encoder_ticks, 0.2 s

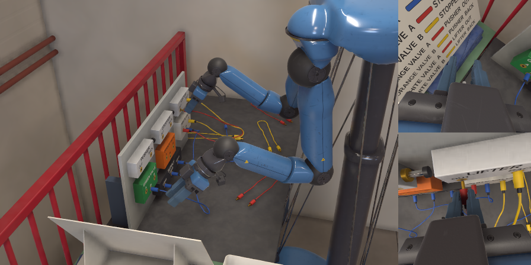R joints -10 7 120 -4 -95 7, 548 -148 271, 53 2 -85, 4 -100 -1, 12. L joints 27 -16 136 -1 -72 1, 429 398 273, 65 35 -67, 47 -88 0, 28. Torso joints 772. Base. Camera 32 1381 1157, 25 -81 -53, -96 -28 -3
1934,2123,3415,2003,969,2122,12,2357,1864,3594,2039,1229,2060,28,772,0,0,2048

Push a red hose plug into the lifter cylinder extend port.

1937,2131,3404,2005,972,2120,0,2357,1864,3594,2038,1229,2060,28,772,0,0,2048
